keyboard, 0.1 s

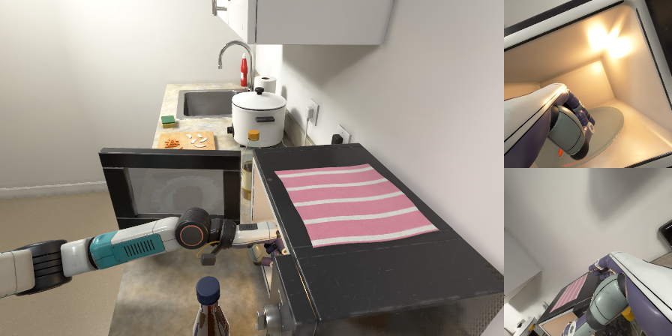R -29 240 77, 5 10 99, 99 -15 -4, 93, tips 15 -10 122, 21 103 119, 4 105 123, -13 105 119, -28 101 98. L 92 519 449, 64 74 -21, -76 59 -26, 0, tips 22 -45 80, 18 -49 119, 6 -36 87, -9 -32 79, -19 -33 70. Camera 1524, 1 52 85, 100 -3 0

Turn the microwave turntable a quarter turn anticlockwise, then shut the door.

L> a19 r10 w8 k3 q1 l1
